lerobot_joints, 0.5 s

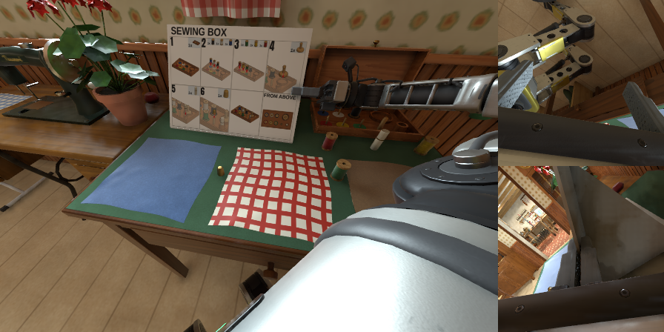R joints 49 103 -72 94 24 56 -88, 428 -437 912, 73 68 -1, 59 -64 -50, 3. L joints 69 119 -52 134 133 -94 -81, 191 334 893, -8 -36 -93, 97 -23 0, 110. Torso joints 234. Base. Head -35 46. Camera 106 -46 1108, 57 -40 -72, -57 -82 0
{"right_j1.pos": 49.0, "right_j2.pos": 103.1, "right_j3.pos": -72.4, "right_j4.pos": 93.8, "right_j5.pos": 23.8, "right_j6.pos": 55.8, "right_j7.pos": -87.9, "right_grip.pos": 3, "left_j1.pos": 69.0, "left_j2.pos": 118.6, "left_j3.pos": -51.5, "left_j4.pos": 134.2, "left_j5.pos": 132.9, "left_j6.pos": -93.7, "left_j7.pos": -81.2, "left_grip.pos": 100, "t1.pos": 233.6, "forward.pos": 0.0, "left.pos": 0.0, "turn_left.pos": 0.0, "pan.pos": -35.1, "tilt.pos": 46.0}

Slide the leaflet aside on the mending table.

{"right_j1.pos": 50.3, "right_j2.pos": 103.7, "right_j3.pos": -73.3, "right_j4.pos": 101.8, "right_j5.pos": 27.8, "right_j6.pos": 46.8, "right_j7.pos": -92.8, "right_grip.pos": 3, "left_j1.pos": 68.9, "left_j2.pos": 118.5, "left_j3.pos": -51.4, "left_j4.pos": 134.1, "left_j5.pos": 132.9, "left_j6.pos": -93.7, "left_j7.pos": -81.1, "left_grip.pos": 100, "t1.pos": 233.4, "forward.pos": -0.1, "left.pos": 0.0, "turn_left.pos": 0.0, "pan.pos": -35.1, "tilt.pos": 46.0}
